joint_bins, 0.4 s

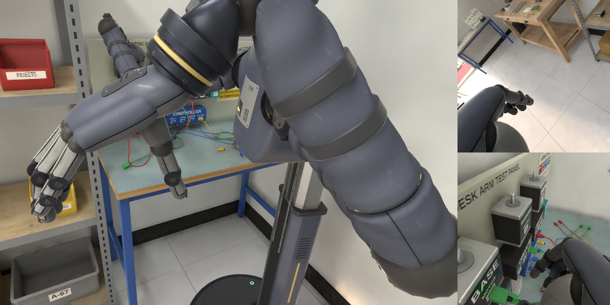R joints 66 3 44 82 -94 -100 93, 450 -615 374, 17 -50 -85, -95 -32 0, 19, tips 15 23 124, 15 71 125, 6 43 74, -10 40 66, -21 39 60. L joints 4 83 43 112 88 -101 17, 391 468 481, 0 0 -100, -100 0 0, 96, tips 15 12 123, 21 -106 124, 4 -106 125, -13 -107 122, -28 -104 102. Torso joints 794. Base. Camera 354 734 666, -23 -86 -46, -97 22 9

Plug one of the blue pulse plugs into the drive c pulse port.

129 122 124 123 128 126 132 50 128 128 128 128 128 128 128 128 128 128 128 128 128 128 128 126 136 121 126 133 139 128 255 128 128 128 128 128 128 128 128 128 128 128 128 128 128 128 128 128 128 118
